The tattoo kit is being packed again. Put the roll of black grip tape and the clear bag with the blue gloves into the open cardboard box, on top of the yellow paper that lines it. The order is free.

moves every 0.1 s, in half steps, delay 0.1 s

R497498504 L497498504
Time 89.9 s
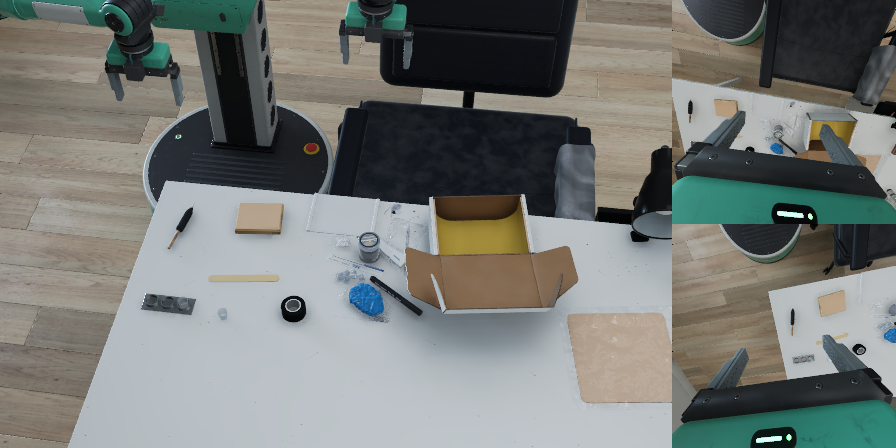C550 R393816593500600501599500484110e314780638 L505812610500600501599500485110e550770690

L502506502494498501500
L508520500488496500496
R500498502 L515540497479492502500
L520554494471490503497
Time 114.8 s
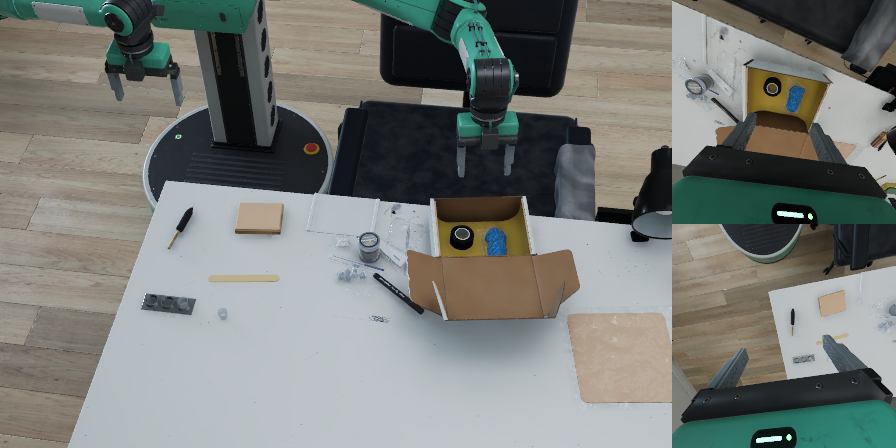C550 R393816593500600501599500485110e314780638 L556848567501598483600500502080e551827664

done
